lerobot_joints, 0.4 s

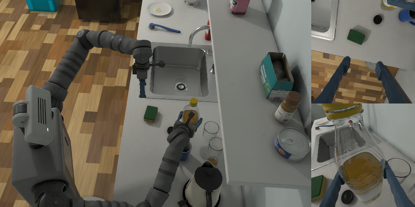R joints 62 12 -50 83 -143 63 -16, 708 115 161, 54 70 -47, 79 -61 0, 88. L joints 123 48 -99 98 -111 128 -9, 492 259 285, 1 -1 -100, -26 -97 0, 66. Camera 276 -660 1338, 19 60 -78, 96 -26 3
{"right_j1.pos": 61.9, "right_j2.pos": 11.6, "right_j3.pos": -50.4, "right_j4.pos": 83.1, "right_j5.pos": -143.0, "right_j6.pos": 62.9, "right_j7.pos": -15.6, "right_grip.pos": 71, "left_j1.pos": 123.3, "left_j2.pos": 48.1, "left_j3.pos": -98.8, "left_j4.pos": 98.3, "left_j5.pos": -111.4, "left_j6.pos": 127.9, "left_j7.pos": -9.4, "left_grip.pos": 53}

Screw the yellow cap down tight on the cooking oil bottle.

{"right_j1.pos": 59.8, "right_j2.pos": 9.8, "right_j3.pos": -50.4, "right_j4.pos": 77.5, "right_j5.pos": -143.6, "right_j6.pos": 57.8, "right_j7.pos": -16.5, "right_grip.pos": 100, "left_j1.pos": 123.5, "left_j2.pos": 48.5, "left_j3.pos": -99.2, "left_j4.pos": 98.5, "left_j5.pos": -112.0, "left_j6.pos": 128.9, "left_j7.pos": -6.7, "left_grip.pos": 53}
